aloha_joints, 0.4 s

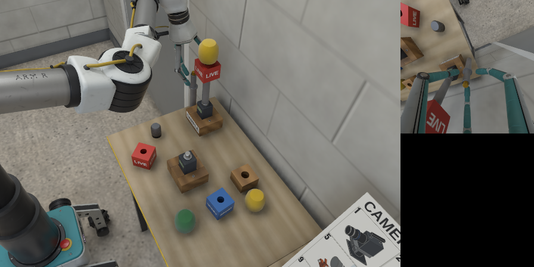R joints 70 -2 -81 66 57 -94 27, 659 91 151, 15 -14 -98, 77 63 3, 48, tips 0 -30 199, 27 16 199, -27 16 199. Torso joints 415. Camera 305 -649 864, 30 56 -77, 90 -43 3
[1.230, -0.033, -1.417, 1.160, 0.988, -1.642, 0.474, 0.28, 0.000, -0.030, 0.199, 0.027, 0.016, 0.199, -0.027, 0.016, 0.199, 0.415]

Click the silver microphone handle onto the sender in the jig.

[1.203, -0.040, -1.433, 1.119, 0.966, -1.598, 0.456, 0.20, 0.000, -0.024, 0.198, 0.019, 0.011, 0.198, -0.019, 0.011, 0.198, 0.415]
